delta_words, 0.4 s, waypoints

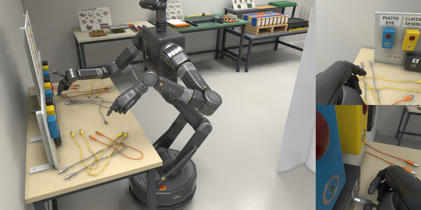R -690 816 1669, -49 86 -15, -29 0 96, 9, tips 14 30 107, 18 62 108, 6 45 63, -10 43 56, -22 42 51. L -202 644 1138, -44 83 35, 62 0 79, 72, tips 15 12 123, 15 -106 124, 6 -44 74, -10 -40 66, -21 -39 59. Base. Camera 880, -1 48 88, 100 2 0

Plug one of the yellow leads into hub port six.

R right 64 up 41 away 33 ccw 19 open 4t503498499i499505500m500499510r500498510l501497507 L right 1 up 1 away 1 close 1t500500500i500500500m500500500r500500500l500500500
